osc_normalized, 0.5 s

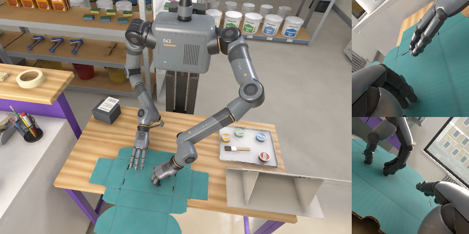R 466 -136 812, 31 -1 -95, 95 -2 31, 96, tips 17 18 108, 32 134 106, 6 142 111, -21 136 106. L 569 -21 824, 0 0 -100, -40 92 0, 31, tips 17 -23 123, 26 -70 125, 6 -70 124, -15 -70 121. Base. Camera 1028 69 1752, -68 -6 -73, -12 99 3

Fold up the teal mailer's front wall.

[0.000, 0.000, 0.000, 0.000, 0.000, 0.000, -1.00, 0.000, 0.000, 0.000, 0.000, 0.000, 0.000, 0.000, 0.000, 0.000, 0.000, 0.000, 0.000, -0.001, -0.005, -0.030, 0.000, 0.000, 0.000, 0.38, 0.001, -0.004, 0.005, 0.000, 0.000, 0.000, 0.000, 0.000, 0.000, 0.000, 0.000, 0.000, 0.000, 0.000, 0.000]
